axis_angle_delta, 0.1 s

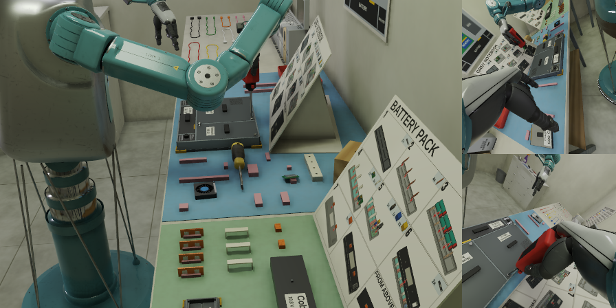R 532 -136 187, -6 10 -99, 7 99 10, 35, tips 16 13 124, 24 63 125, 5 64 125. L 397 273 170, 1 0 -100, -37 93 0, 62, tips 15 5 125, 15 -99 126, 6 -43 74. Base. Camera 31 -1435 624, 28 85 -45, 94 -34 -5

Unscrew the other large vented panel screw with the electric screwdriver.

right position: -0.1 -0.1 0.3; rotation: 0.98 -0.19 -0.06 0.2; gripper: 2.1; thumb: 0.5 4.3 -1.4; index: -0.4 -2.8 -1.4; middle: 0.0 -1.7 -0.7
left position: 0.0 0.0 0.0; gripper: 6.2; thumb: 0.0 0.0 0.0; index: 0.0 0.0 0.0; middle: 0.0 0.0 0.0
